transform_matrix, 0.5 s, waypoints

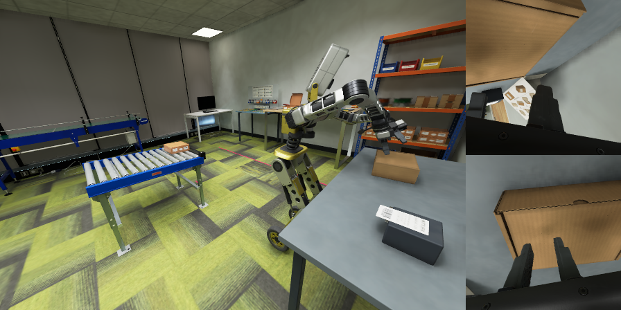R 445 41 930, 34 11 -93, -27 96 1, 30. L 496 169 965, 64 -56 -53, 77 41 50, 0. Base. Camera 516 -1114 1282, -70 62 -36, 68 73 -6
right matrix: -0.900 -0.267 0.344 0.445 -0.244 0.964 0.107 0.041 -0.360 0.012 -0.933 0.930; gripper: 0.030
left matrix: 0.059 0.767 0.639 0.496 0.725 0.407 -0.556 0.169 -0.686 0.496 -0.532 0.965; gripper: 0.000
base: 0.000 0.000 0.000

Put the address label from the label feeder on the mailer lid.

right matrix: -0.723 -0.424 0.545 0.469 -0.508 0.861 -0.005 -0.066 -0.467 -0.280 -0.838 0.933
left matrix: -0.292 0.781 0.551 0.517 0.634 0.590 -0.500 0.122 -0.716 0.204 -0.668 0.968
base: 0.000 0.000 0.001
